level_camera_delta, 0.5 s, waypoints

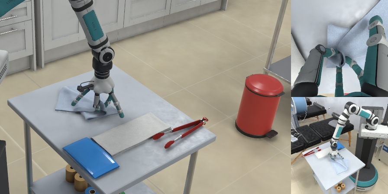R -78 1150 1630, 0 100 0, 27 0 96, 25, tips 0 -21 144, 104 -34 137, 12 16 144, -12 15 144, -103 -34 137. Camera 1179, 5 55 83, 100 -9 0

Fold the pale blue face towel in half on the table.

R500500499500500500522t500490502i509498492m506509502r495510502l491498493
